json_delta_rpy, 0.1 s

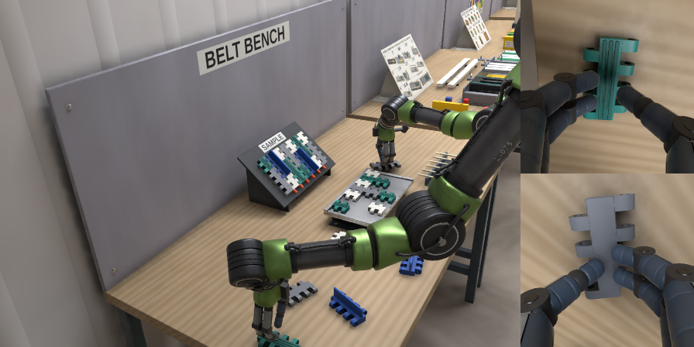R 619 -419 866, 0 0 -100, -74 67 0, 6, tips 0 -11 145, 12 12 147, -12 12 147. L 506 490 874, 0 0 -100, 5 -100 0, 16, tips 0 17 145, 12 -16 147, -12 -16 146. Base. Camera 36 1111 1641, 54 -71 -45, -82 -57 -8

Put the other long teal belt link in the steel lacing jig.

{"right": {"position": {"x": -11.2, "y": 19.5, "z": 15.9}, "rotation": {"roll": -0.1, "pitch": 0.0, "yaw": -6.2}, "grip": 0.00}, "left": {"position": {"x": -0.4, "y": -0.4, "z": 0.5}}}
